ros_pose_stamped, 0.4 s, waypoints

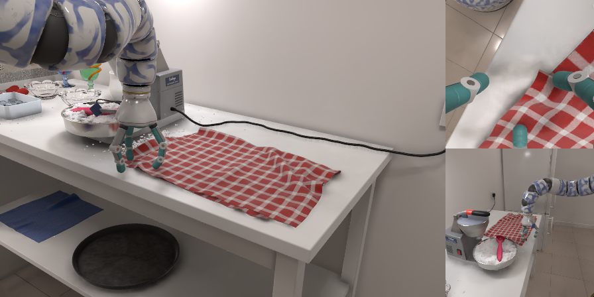R 490 -246 26, -7 0 -100, 100 2 -7, 76, tips 0 -45 147, 41 23 147, -39 23 147. Camera -137 -893 406, 78 51 -36, 56 -83 3
pose: {position: {x: 0.4899, y: -0.2464, z: 0.0259}, orientation: {x: -0.699, y: -0.714, z: 0.024, w: 0.025}}
gripper: {position: 0.0758}
thumb: {thumb_x: 0.0000, thumb_y: -0.0449, thumb_z: 0.1469}
index: {index_x: 0.0410, index_y: 0.0233, index_z: 0.1468}
middle: {middle_x: -0.0394, middle_y: 0.0231, middle_z: 0.1467}

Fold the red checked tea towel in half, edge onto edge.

pose: {position: {x: 0.4883, y: -0.2522, z: 0.0309}, orientation: {x: -0.659, y: -0.751, z: 0.034, w: 0.024}}
gripper: {position: 0.0779}
thumb: {thumb_x: 0.0000, thumb_y: -0.0468, thumb_z: 0.1468}
index: {index_x: 0.0410, index_y: 0.0243, index_z: 0.1468}
middle: {middle_x: -0.0402, middle_y: 0.0231, middle_z: 0.1467}
